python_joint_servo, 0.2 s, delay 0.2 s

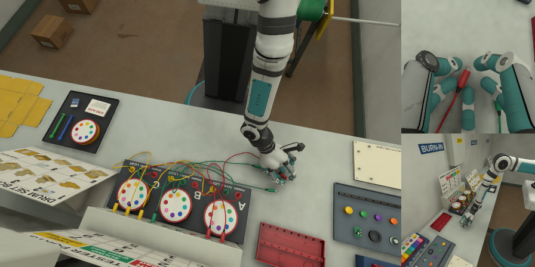R joints -20 73 94 -55 -37 125, 587 337 26, 33 62 -71, 73 -64 -22, 35, tips 0 -26 147, 25 -8 146, 16 21 147, -14 20 146, -23 -8 146. Torso joints 850. Base. Camera 808 116 819, -37 -15 -92, -24 97 -6
arm.servo_j([-0.344, 1.267, 1.642, -0.951, -0.645, 2.176])
arm.gripper.move(0.035)
arm.move_thumb(0.000, -0.026, 0.147)
arm.move_index(0.025, -0.008, 0.146)
arm.move_middle(0.016, 0.021, 0.147)
arm.move_ring(-0.014, 0.020, 0.146)
arm.move_little(-0.023, -0.008, 0.146)
torso.move(0.850)
base.move(0.000, 0.000, 0.000)

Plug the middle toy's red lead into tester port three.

arm.servo_j([-0.343, 1.286, 1.625, -0.952, -0.647, 2.174])
arm.gripper.move(0.024)
arm.move_thumb(0.000, -0.019, 0.147)
arm.move_index(0.019, -0.006, 0.146)
arm.move_middle(0.012, 0.016, 0.147)
arm.move_ring(-0.011, 0.016, 0.147)
arm.move_little(-0.019, -0.006, 0.147)
